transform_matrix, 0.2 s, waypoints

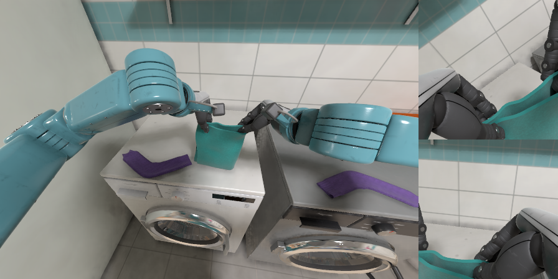R 521 -32 207, 30 61 -74, 96 -19 23, 0, tips 13 36 126, 21 50 126, 4 50 127. L 521 69 201, 23 -17 -96, -97 0 -23, 3, tips 15 -34 126, 22 -51 126, 3 -52 126. Base. Head 9 40. Camera 191 13 429, 76 11 -65, 15 -99 0
right matrix: 0.001 0.955 0.295 0.521 0.769 -0.190 0.610 -0.032 0.639 0.226 -0.735 0.207; gripper: 0.000; thumb: 0.013 0.036 0.126; index: 0.021 0.050 0.126; middle: 0.004 0.050 0.127
left matrix: -0.042 -0.973 0.229 0.521 -0.985 0.002 -0.174 0.069 0.169 -0.233 -0.958 0.201; gripper: 0.003; thumb: 0.015 -0.034 0.126; index: 0.022 -0.051 0.126; middle: 0.003 -0.052 0.126
base: 0.000 0.000 0.000
head: 0.149 0.701

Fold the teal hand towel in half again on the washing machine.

right matrix: 0.019 0.961 0.275 0.533 0.766 -0.191 0.614 -0.029 0.643 0.199 -0.740 0.203; thumb: 0.016 0.054 0.120; index: 0.021 0.040 0.122; middle: 0.004 0.043 0.123
left matrix: -0.038 -0.979 0.203 0.534 -0.986 0.003 -0.169 0.071 0.165 -0.206 -0.964 0.197; gripper: 0.000; thumb: 0.017 -0.058 0.117; index: 0.020 -0.039 0.120; middle: 0.004 -0.044 0.122
head: 0.148 0.701
